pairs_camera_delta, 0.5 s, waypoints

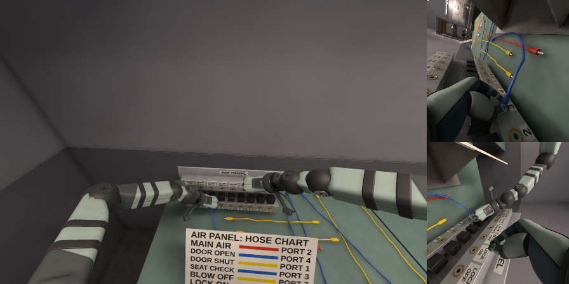R 142 190 580, 3 37 93, -100 -4 5, 0, tips 12 36 104, 14 43 105, 6 38 53, -9 36 47. L -10 333 734, 2 54 84, -100 -5 6, 1, tips 14 -30 104, 14 -49 105, 5 -38 53, -9 -37 47. Base. Camera 1591, 0 -82 -58

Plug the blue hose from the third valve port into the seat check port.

R: position x=+0 y=+0 z=+0 thumb thumb_x=+2 thumb_y=+14 thumb_z=-6 index index_x=+3 index_y=-14 index_z=-6 middle middle_x=+0 middle_y=-1 middle_z=+1 ring ring_x=+0 ring_y=-1 ring_z=+0 | L: position x=-1 y=-1 z=+0 rotation rx=+0.5 ry=-0.1 rz=-0.1 grip=-1 thumb thumb_x=+0 thumb_y=-29 thumb_z=-15 index index_x=+5 index_y=+31 index_z=-19 middle middle_x=+0 middle_y=+0 middle_z=+0 ring ring_x=+0 ring_y=+0 ring_z=+0 | base forward=+0 left=+0 turn_left=+0.0
